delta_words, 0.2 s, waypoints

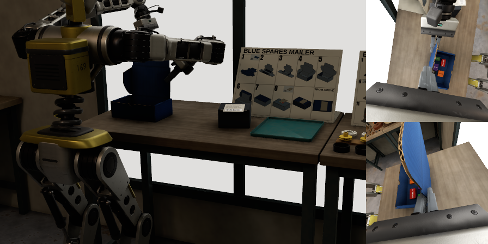R -74 392 2094, -68 70 22, 40 10 91, 5. L -133 261 2156, 31 93 -18, -49 -1 -87, 0. Base. Camera 541, -1 27 96, 100 3 0

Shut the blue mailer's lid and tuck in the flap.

R left 1 tipaway 1 close 5 L right 4 down 28 near 4 tipaway 1
